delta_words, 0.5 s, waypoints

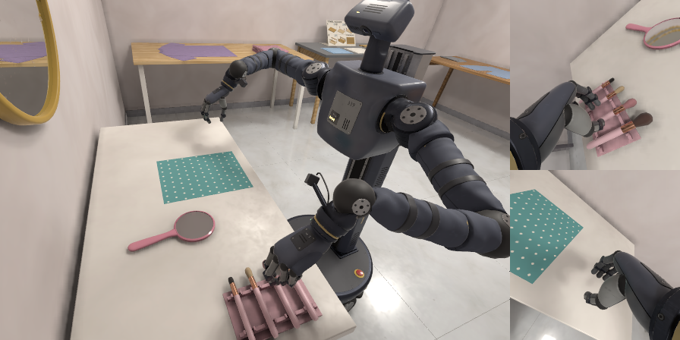R -132 482 1047, 2 100 -5, -91 0 -41, 39, tips 15 20 125, 21 74 125, 4 74 126, -12 75 122, -27 77 109. L 100 500 340, 0 100 0, 92 0 39, 27, tips 15 -26 125, 24 -68 125, 6 -67 125, -10 -40 66, -21 -39 60. Base. Camera 1382, 4 57 82, 100 -8 0

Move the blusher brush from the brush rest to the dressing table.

R right 0 open 1t499500500i500500500r500500500l500500500 L left 3 down 17 near 5 tipaway 0 open 1t500500500i500500500m500500500r500499500l501500501 B500500500
